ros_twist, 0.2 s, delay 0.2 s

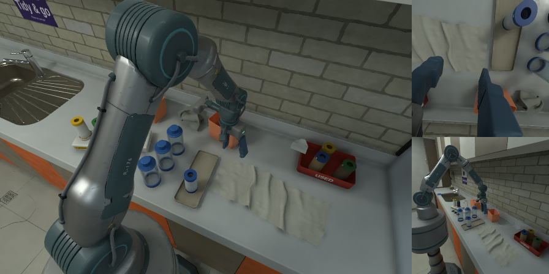R 554 -57 219, 4 -1 -100, 10 99 0, 68. Base. Camera 49 -263 901, 56 33 -76, 53 -85 1

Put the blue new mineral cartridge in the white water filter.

twist: {linear: {x: -0.165, y: 0.142, z: -0.020}, angular: {x: 0.01, y: 0.04, z: 0.29}}
gripper: {position: 0.068}
cmd_vel: {linear: {x: 0.000, y: 0.000}, angular: {z: 0.00}}
